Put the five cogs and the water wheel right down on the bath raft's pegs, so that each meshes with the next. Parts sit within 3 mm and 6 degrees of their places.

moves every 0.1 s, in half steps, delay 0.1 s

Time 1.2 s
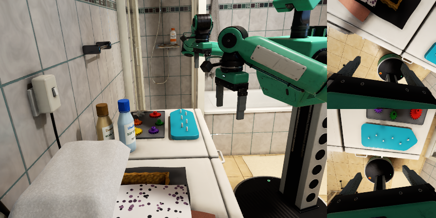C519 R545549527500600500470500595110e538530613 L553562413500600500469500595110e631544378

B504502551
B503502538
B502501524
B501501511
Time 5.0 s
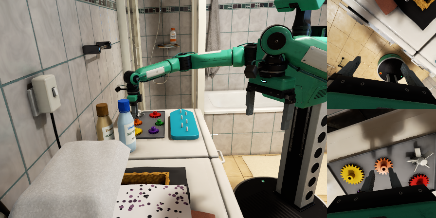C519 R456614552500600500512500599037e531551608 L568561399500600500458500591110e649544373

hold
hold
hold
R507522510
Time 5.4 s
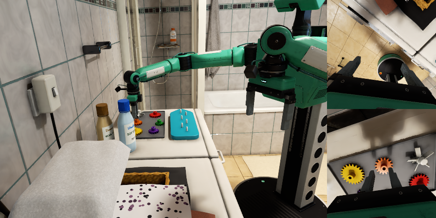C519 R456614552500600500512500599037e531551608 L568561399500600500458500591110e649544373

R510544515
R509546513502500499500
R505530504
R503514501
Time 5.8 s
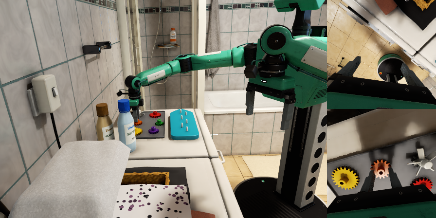C519 R458623554500600500512500599037e532554609 L567561399500600500458500591110e649544373

hold
R503498501
R503498501500500500463
hold
hold
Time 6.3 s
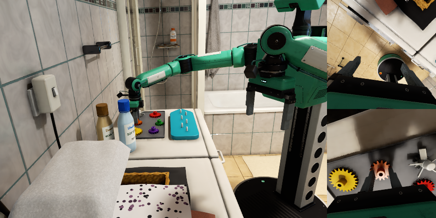C519 R458623554500600501512499599021e532554609 L568561399500600500458500591110e649544373

hold
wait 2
R513472503
R524444508
R540418516498502501500
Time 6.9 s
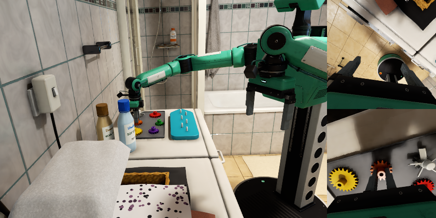C519 R459620554500600501512499599020e533552612 L567562399500600500458500591110e649544373

R558418522
R582444528500502500500
R601478534501504497500
R609498537
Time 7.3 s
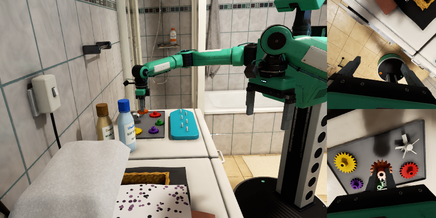C519 R472607559499600500513500599020e539548628 L568561399500600500458500591110e649544373

R610500536499504498500
R610498536499504498500
R611496537e547490566
R609498538501504497500e551488564
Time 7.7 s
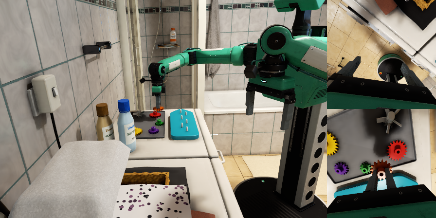C519 R495607566499600500516500599020e550546645 L568561399500600500458500591110e649544373

R609500537
R599504535
R585510530499502498500
R560512521
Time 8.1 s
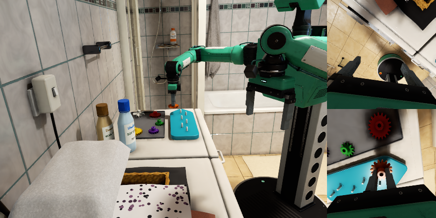C519 R516607573500600500518500598020e561545656 L568561399500600500458500591110e649543373

R538516512
R516510505
R507504501
hold
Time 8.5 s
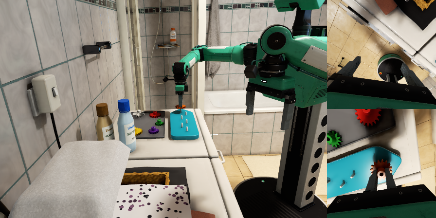C519 R522610575500600500518500598020e563545659 L567561399500600500458500591110e649543373

R503498501
hold
R502500499500502500500
R501504497
R501508497500502500500
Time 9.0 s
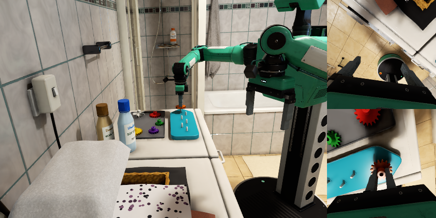C519 R522610575501600500519500598020e563545658 L568561399500600500458500591110e649543373

R502514499
R502516499
R502516499
R502516499
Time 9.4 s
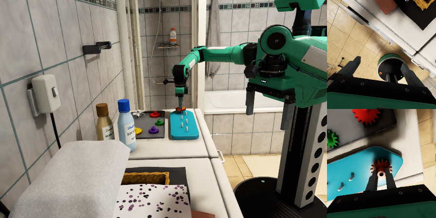C519 R522614575501600500520500598020e563546658 L568561399500600500458500591110e649543373

R502516499
R502514499
R503510501
R503506501
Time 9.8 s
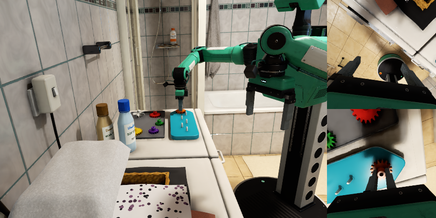C519 R522617575501600500520500598020e562547658 L567561399500600500458500591110e649543373

hold
hold
hold
R502498499500500500517
hold
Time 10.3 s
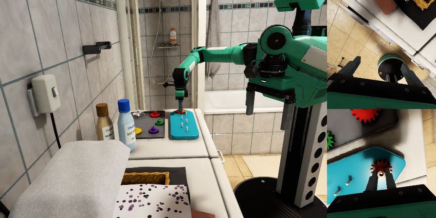C519 R522617575501600500520500598028e562547658 L568561399500600500458500591110e649543373

hold
hold
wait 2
R499470498
R492446488
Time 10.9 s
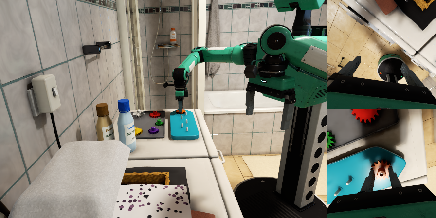C519 R522616575501600500520500598037e562547658 L567561399500600500458500591110e649543373

R469450462
R447472433500498500500e435502434
R431488414500496500500e421504417
R429494410501494502500
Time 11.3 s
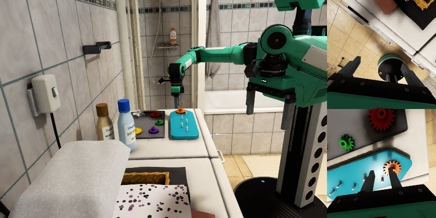C519 R512609563501600500518500598037e551547647 L567561399500600500458500591110e649543373

R432498411
R435496412500496500500
R437502411498494501500
R434502410
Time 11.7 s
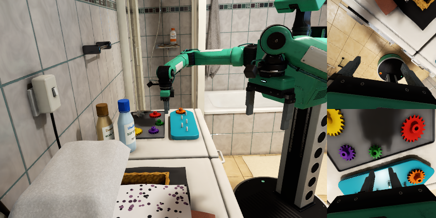C519 R497609544501600500515500599037e539549628 L568561399500600500458500591110e648544373

R435508412499496503500
R440512418501496502500
R453520434
R467522454499498503500
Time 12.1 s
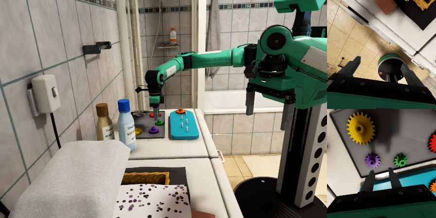C519 R485611527501600501512499599037e531551608 L567562399500600500458500591110e649544373

R485516479
R495506496
hold
hold
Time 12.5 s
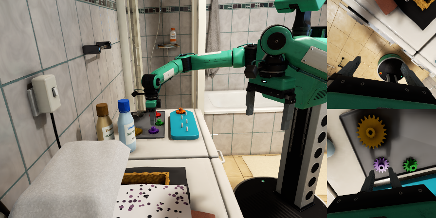C519 R482614524500600500512500599037e530552604 L568561399500600500458500591110e649544373

hold
hold
R500524500
R497548499
R498550501
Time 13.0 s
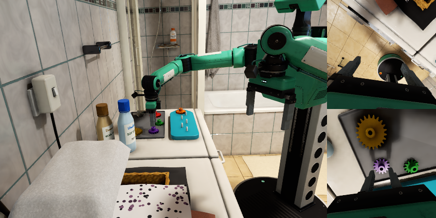C519 R482619524500600500512500599037e530554604 L568561399500600500458500591110e649544373

R501532502
R504514503
R503504501
hold
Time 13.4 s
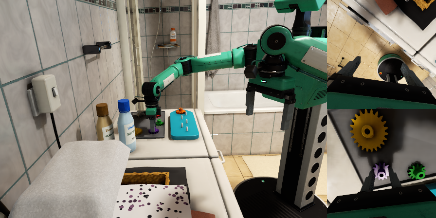C519 R482623524500600500512500599037e531556603 L568561399500600500458500591110e649544373

R503498501500500500463
hold
hold
R501498502
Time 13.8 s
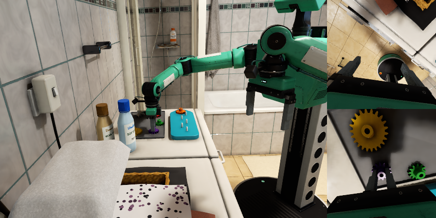C519 R482624524500600500512500599021e531556603 L568561399500600500458500591110e649544373

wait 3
R507474505
R514448511e500472513
R524422521
R535416534
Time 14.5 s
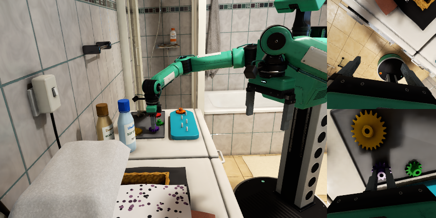C519 R483617526500600500512500599021e531551607 L567561399500600500458500591110e649544373

R553436547
R573466559
R585490569501498497500
R587498573
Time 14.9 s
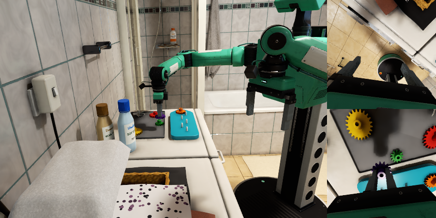C519 R496606536499600500512500599021e536548623 L568561399500600500458500591110e649544373

R585502573
R584502572
R583504570500498500500
R582504568e551492573
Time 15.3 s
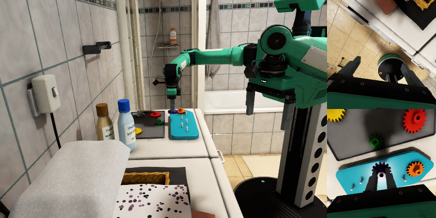C519 R513606550500600500511500599021e546548640 L568561399500600500458500591110e649544373

R574506561e549490560
R561508550
R541514533
R526520520
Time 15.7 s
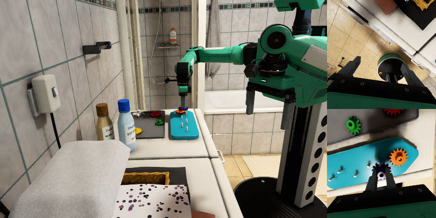C519 R527608562500600500510500599021e555546651 L568561399500600500458500591110e649543373

R511510508
hold
hold
R503500501
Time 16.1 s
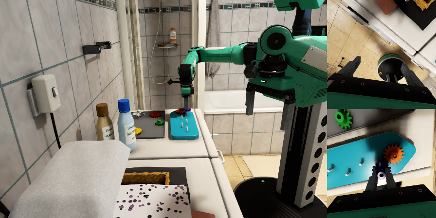C519 R529610563500600500510500599021e556547652 L567561399500600500458500591110e649543373

R501506502
R501510502
R500512500
R502514499
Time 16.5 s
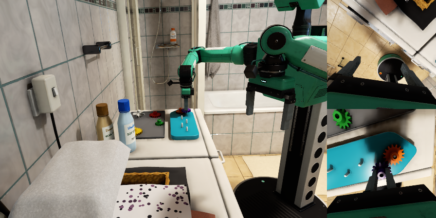C519 R529612564500600500510500599021e556547652 L568561399500600500458500591110e649543373

R502516499
R503516501
R504518500
R503516501
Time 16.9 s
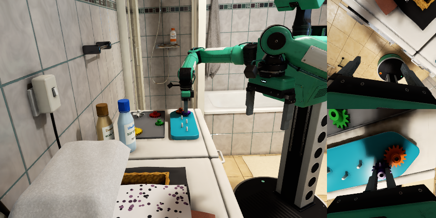C519 R529616564500600500510500599021e556548652 L567561399500600500458500591110e649543373

R503512501
hold
R502500499
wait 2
R501500502500500500516
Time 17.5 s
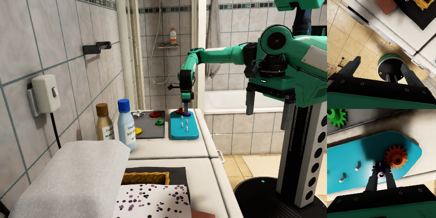C519 R529618563500600500510500599021e556549651 L568561399500600500458500591110e649543373

hold
hold
hold
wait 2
R497474499
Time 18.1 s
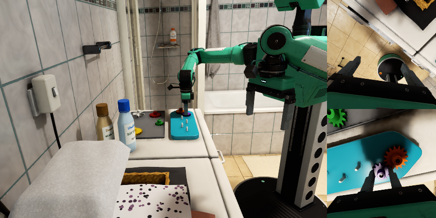C519 R529618564500600500510500599037e556549652 L568561399500600500458500591110e649543373

R489450497
R463448481
R437464465
R415482453e448498437
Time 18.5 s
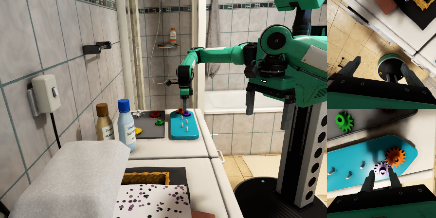C519 R523610561500600500510500599037e552548647 L568561399500600500458500591110e649543373

R409494450
R409498450
R410500452
R408500453
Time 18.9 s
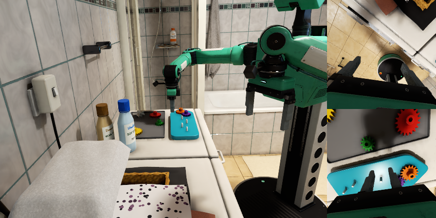C519 R504609551501600500510500599037e542548634 L567561399500600500458500591110e649543373

R407502451499502503500
R407502451e459500415
R406500449
R408498448501502502500
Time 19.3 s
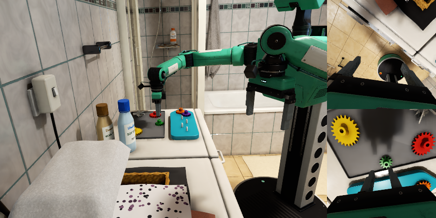C519 R484610541500600500511500599037e534549617 L568562399500600500458500591110e649545373

R410500447
R414508450
R418514454
R436520463
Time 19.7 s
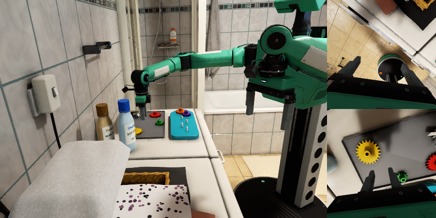C519 R465610530501600500512499599037e528550595 L568561399500600500458500591110e649544373

R456520475
R478514489
hold
hold
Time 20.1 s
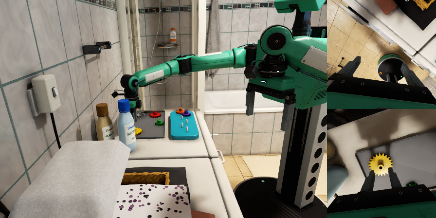C519 R457614525501600501512499599037e528551586 L568561399500600500458500591110e649544373

hold
R500524500
R499546498
R502548499
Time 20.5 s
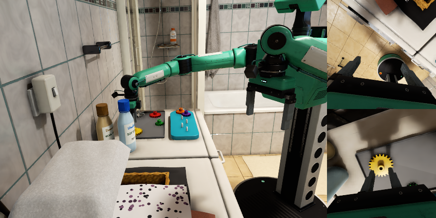C519 R457617525500600501512499599037e528554585 L568561399500600500458500591110e649544373

R503532501
R503514501
hold
hold
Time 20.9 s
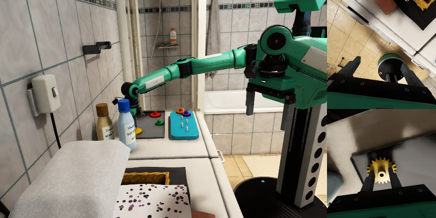C519 R457623525500600501512499599037e528556584 L568561399500600500458500591110e649544373

R504498503500500500463
hold
hold
hold
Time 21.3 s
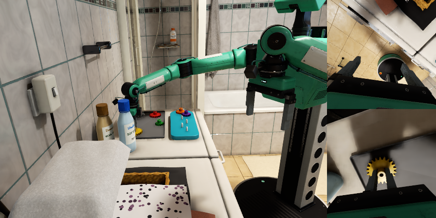C519 R457623525500600501512499599021e528556585 L568561399500600500458500591110e649544373

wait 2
R512472505
R524442508
R541416515498502501500
R558414522
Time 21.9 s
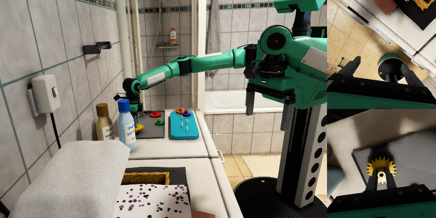C519 R461614526499600500512500599021e528551592 L567561399500600500458500591110e649544373

R577440532499504498500
R595472537
R605494543501504497500
R608500544499504498500
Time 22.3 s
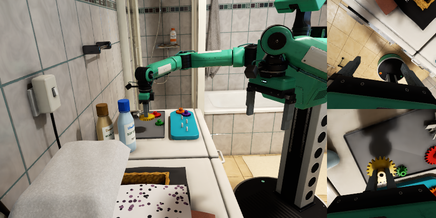C519 R479606533499600500515500599021e532548611 L568561399500600500458500591110e649544373

R609502545499504498500
R610502545499504498500
R610500543501504497500
R609498541501504497500e531496561
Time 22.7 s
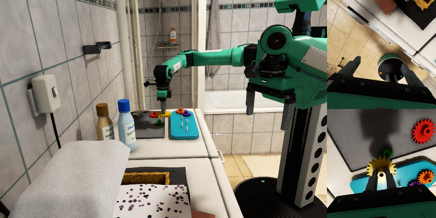C519 R502606542499600500517500598021e539549628 L568561399500600500458500591110e649544373

R600502537e530494554
R587508534499502498500
R562514524
R536518513
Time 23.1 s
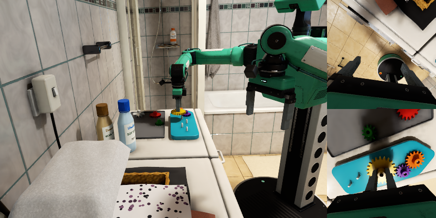C519 R519608549500600500519500598021e545548638 L568561399500600500458500591110e649544373

R516514505
hold
hold
hold
R503500501500502500500
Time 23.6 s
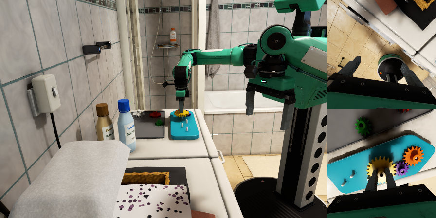C519 R521610549500600500519500598021e546549639 L568561399500600500458500591110e648544373

R503504501
R503510501
R503514501
R502516499
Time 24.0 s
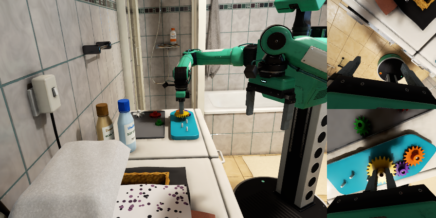C519 R521612549501600500520500598021e546550639 L568561399500600500458500591110e649544373

R502516499
R502516499
R503516501
R503516501
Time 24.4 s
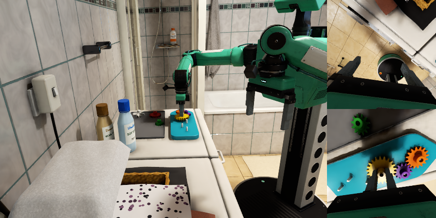C519 R521616549501600500520500598021e546551639 L568561399500600500458500591110e649544373

R501512502
R501506502
hold
hold
R503502501500500500516
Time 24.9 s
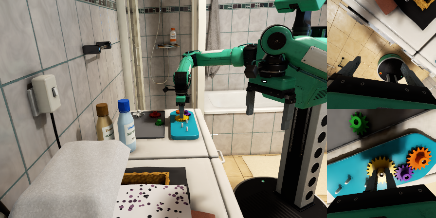C519 R521618549500600500520500598021e546552639 L568561399500600500458500591110e649544373

hold
hold
hold
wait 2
R494468501
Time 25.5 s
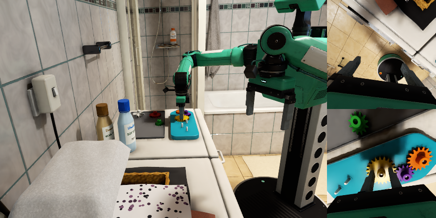C519 R521618549500600500520500598037e546552639 L568561399500600500458500591110e649544373

R480444501
R445450499500496500500
R410476495500492500500
R388498492500490500500e471496452
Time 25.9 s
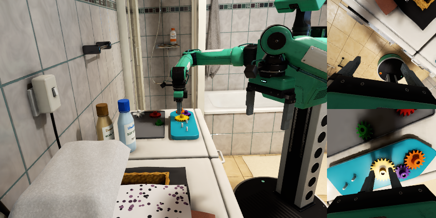C519 R514610549500600500518500598037e544549636 L568561399500600500458500591110e649544373

R387512490501492502500 Le496502500
R410520495501494502500e475506455
R436522499501496502500
R466508499
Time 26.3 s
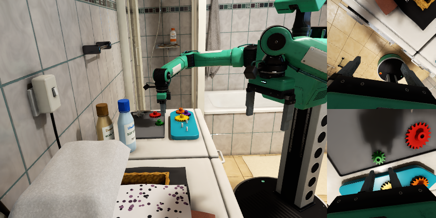C519 R492613548501600500513500599037e539550628 L567562399500600500458500591110e649544373

R492508502
hold
hold
R502522499
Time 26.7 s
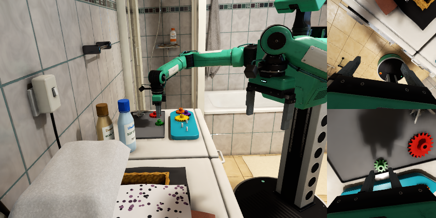C519 R490614548500600500512500599037e538550627 L568561399500600500458500591110e649544373

R502544499
R502546499
R502530499
R502512499
